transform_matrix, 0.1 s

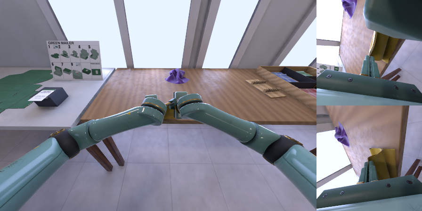R 633 -83 87, 78 11 -62, -62 -2 -78, 2. L 609 28 88, 78 5 -62, -61 -10 -78, 2. Base. Head 0 42. Camera 219 0 450, 74 0 -67, 0 -100 0
right matrix: 0.098 -0.620 0.779 0.633 -0.994 -0.021 0.108 -0.083 -0.051 -0.784 -0.618 0.087; gripper: 0.002
left matrix: 0.101 -0.613 0.783 0.609 -0.993 -0.104 0.047 0.028 0.053 -0.783 -0.620 0.088; gripper: 0.002
base: 0.000 0.000 0.000
head: 0.000 0.732

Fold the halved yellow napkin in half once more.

right matrix: 0.097 -0.629 0.772 0.660 -0.994 -0.020 0.108 -0.080 -0.053 -0.778 -0.627 0.097; gripper: 0.000
left matrix: 0.093 -0.621 0.778 0.636 -0.994 -0.099 0.040 0.031 0.052 -0.777 -0.627 0.100; gripper: 0.000
head: 0.002 0.733
